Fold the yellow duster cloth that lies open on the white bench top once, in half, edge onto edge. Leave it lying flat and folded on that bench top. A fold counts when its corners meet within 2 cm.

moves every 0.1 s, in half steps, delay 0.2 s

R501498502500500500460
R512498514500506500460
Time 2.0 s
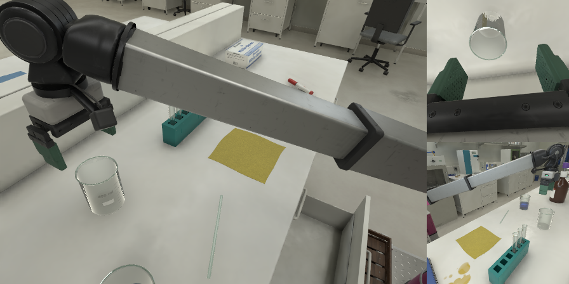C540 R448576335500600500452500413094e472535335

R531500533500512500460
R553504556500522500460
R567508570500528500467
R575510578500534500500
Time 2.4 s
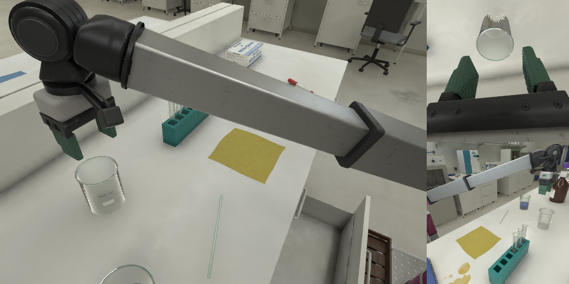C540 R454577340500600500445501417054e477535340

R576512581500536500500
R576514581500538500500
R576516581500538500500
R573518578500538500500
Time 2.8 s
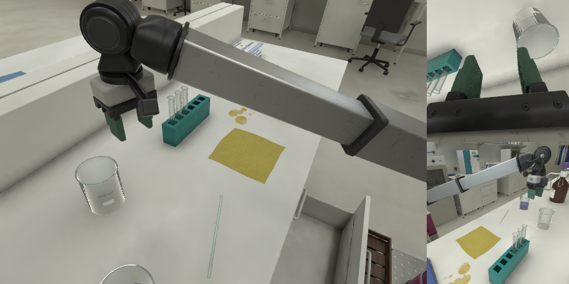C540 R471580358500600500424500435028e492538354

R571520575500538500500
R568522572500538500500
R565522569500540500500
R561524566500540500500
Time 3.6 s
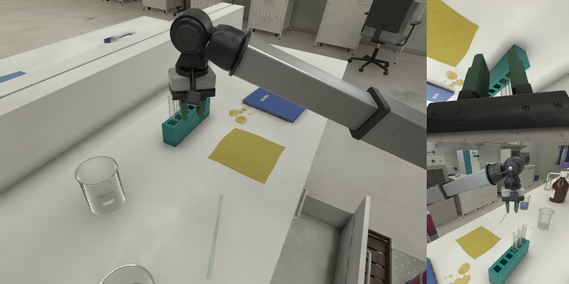C540 R496590384500600500401500483028e518548378

R547530552500538500500
R545532547500538500500
R541534544500538500500
R538536541500538500500
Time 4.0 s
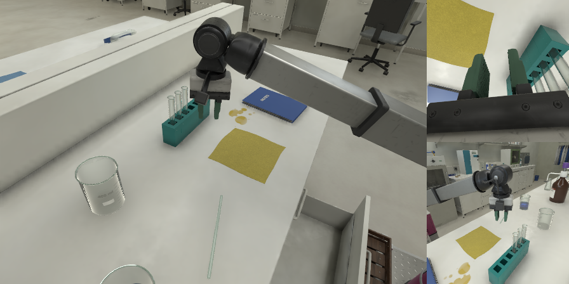C540 R505596393500600500400500507028e528554387

R535538540500540500500
R534538536500540500500
R531540533500538500500
R527536528499532498500
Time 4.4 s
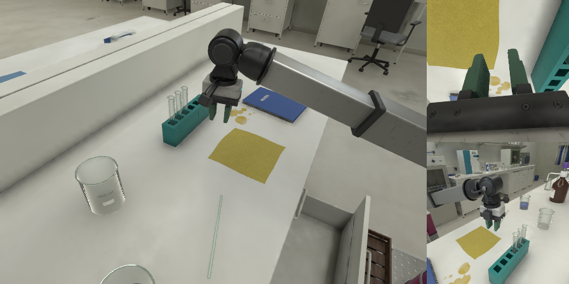C540 R512604400500600500406500533028e535561394

R519528520499526498500
R511516511500516500500
hold
hold
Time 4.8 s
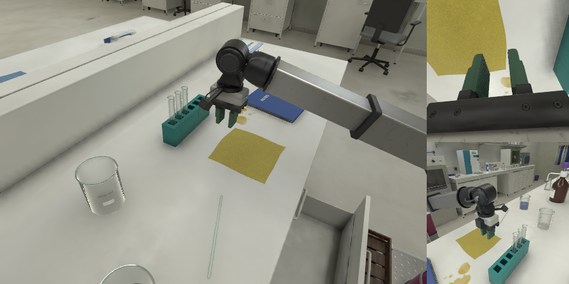C540 R516610404500600499414500550028e539567398

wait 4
R499496503
hold
hold
hold
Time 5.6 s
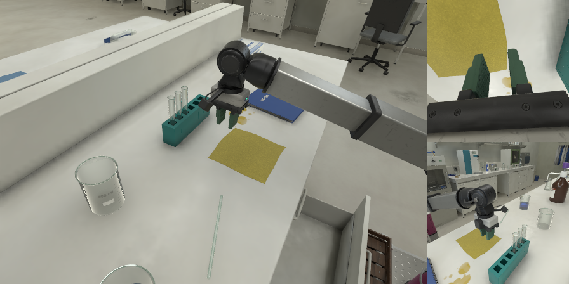C540 R516610405500600500414500551028e539567398

R500504500
R498524501
R496546502500502500500
R495562504
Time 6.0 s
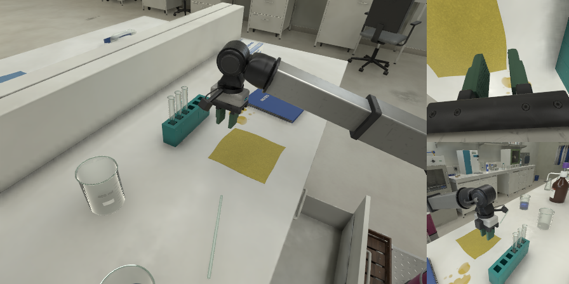C540 R516613405500600500414500551028e539569398

R497564503
R499554503
R498542501
R498524501
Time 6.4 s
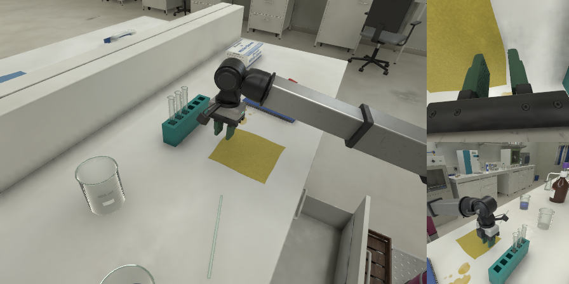C540 R515625405500600500414500551028e539580398

R500510500
R501502502
R501504502
R501504502
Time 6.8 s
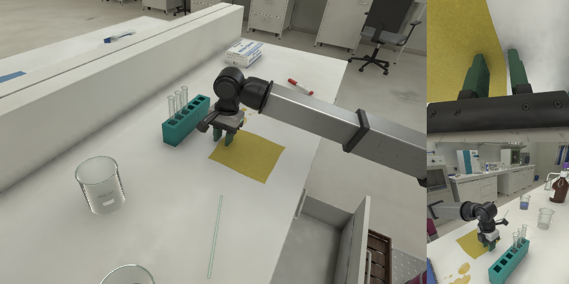C540 R515628405500600500414500551028e539583398

R500504500
hold
hold
hold
R500502500
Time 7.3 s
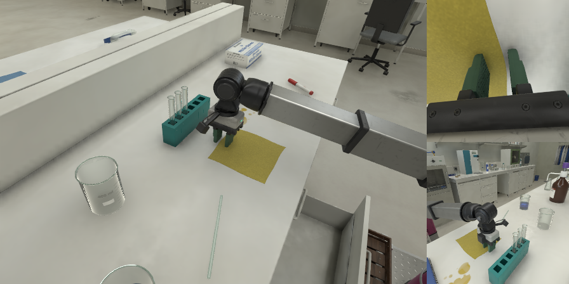C540 R515628405500600500414500551028e538584398

hold
hold
R500504500500500500500
hold
hold
R500504500500500500472
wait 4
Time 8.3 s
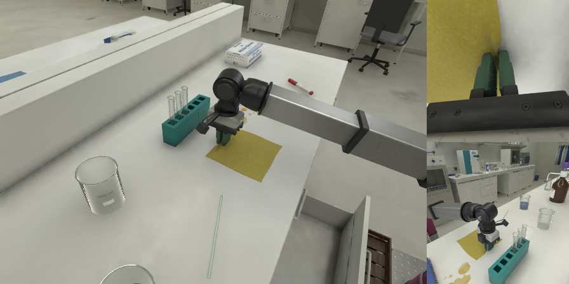C540 R515628405501600500414500551002e538584398

hold
R502486499502500504500
R506472498504500509500
R511466495509500518500
R517470493514500524500
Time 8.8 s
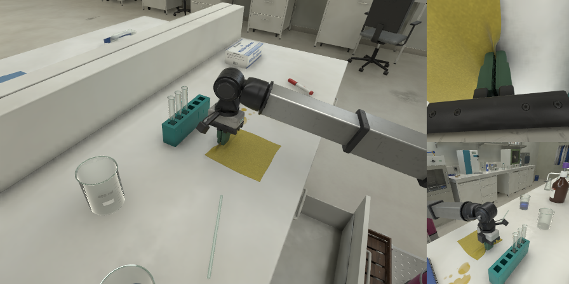C540 R515626405498600501414498551002e540582397

R521474489518500529500
R523476487519500531500
R526480485520500533500
R530482484518500534500
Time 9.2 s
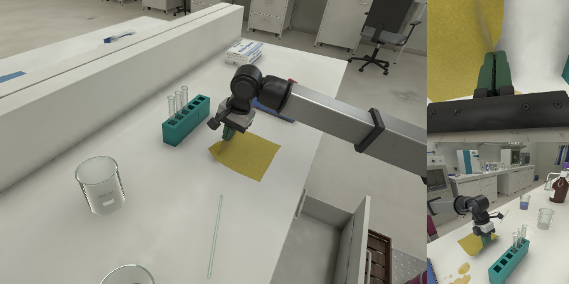C540 R519621402480597512416476550002e552579390

R534486482517500532500
R534490482517502532500
R536494481519502531500
R537496479519500531500
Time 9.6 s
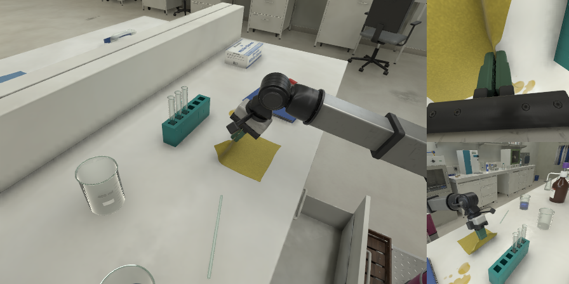C540 R526618398457586526426450545002e569581381

R539500478519500531500
R539502478518500529500
R542506476514500524500
R546510475509500516500
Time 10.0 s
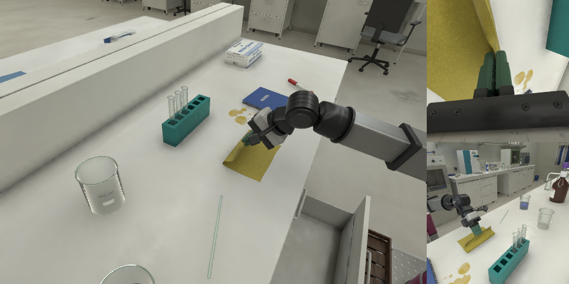C540 R533618394442574535437432538002e585587372

R551520473
R551526471499500498500
R539526478496500495500
R523522487496500495500
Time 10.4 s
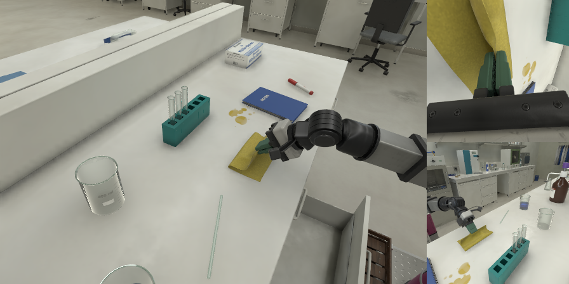C540 R543622389438568538441427535002e597593366

R509514496
hold
hold
hold
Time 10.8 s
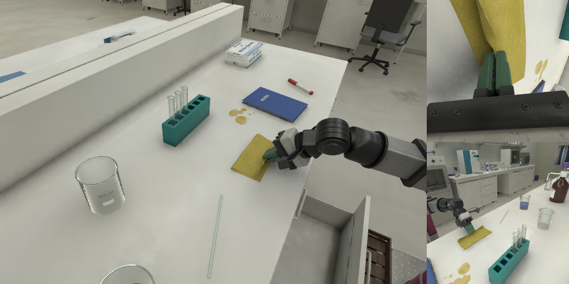C540 R546625387439570537440429537002e599595364

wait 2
R502496499499498498514
R502492499
R506488498
R511484495
R521472489498500496500
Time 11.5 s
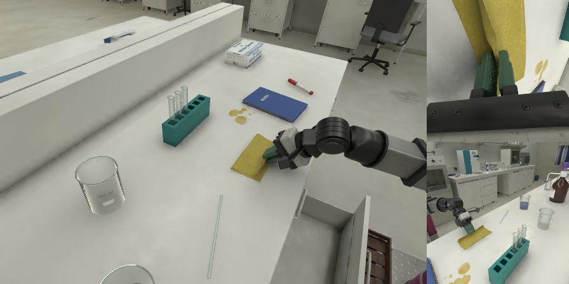C540 R546624387439571536439430536016e599594364

R530458484497500493500
R535440479494500490500
R537428479493500488500
R530430484493500488500
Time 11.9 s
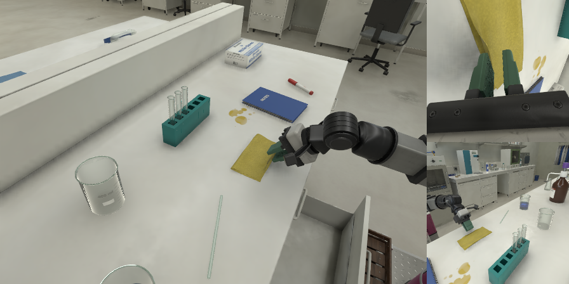C540 R551618384442573535437432537016e603586362

R521442489494500491500
R511466495496500495500
hold
R500498500
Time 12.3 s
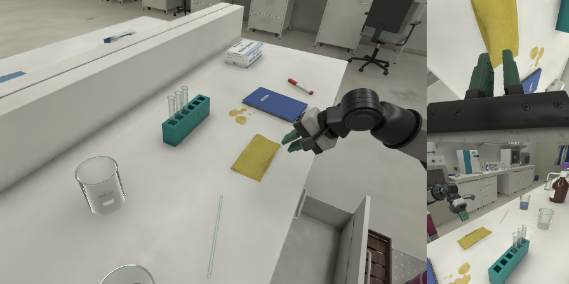C540 R556605380447579531432439540016e605575361

hold
hold
hold
hold
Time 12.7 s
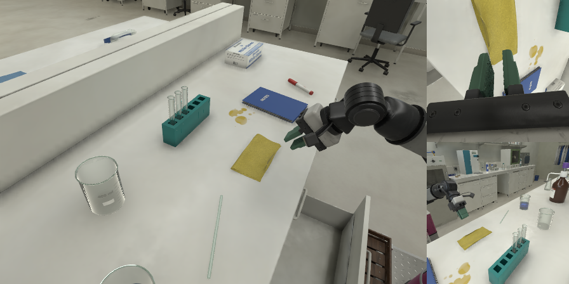C540 R556605380447579531432439540016e605574361

hold
hold
hold
hold
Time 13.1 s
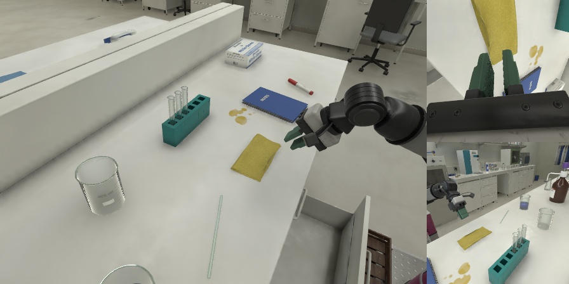C540 R556605380447579531432439540016e605574361

done
